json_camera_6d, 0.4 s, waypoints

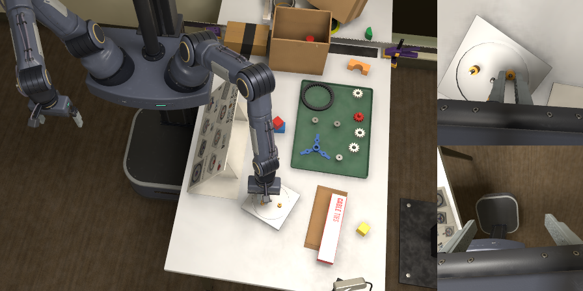R -485 -75 1570, 4 44 90, -99 -10 9, 110. L 159 197 1838, 2 62 78, -100 -6 7, 14. Base. Camera 1792, -4 -44 -90
{"right": {"position": [-0.485, -0.075, 1.570], "rotation": [-0.127, 0.891, -0.435, -0.991, -0.097, 0.091], "gripper": 0.110}, "left": {"position": [0.159, 0.197, 1.838], "rotation": [-0.089, 0.782, -0.617, -0.996, -0.055, 0.073], "gripper": 0.014}, "base": [0.000, 0.000, 0.000]}

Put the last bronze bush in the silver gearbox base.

{"right": {"position": [-0.485, -0.075, 1.570], "rotation": [-0.127, 0.891, -0.436, -0.991, -0.097, 0.091], "gripper": 0.110}, "left": {"position": [0.159, 0.198, 1.839], "rotation": [-0.262, 0.760, -0.595, -0.965, -0.213, 0.153], "gripper": 0.000}, "base": [0.000, 0.000, 0.000]}
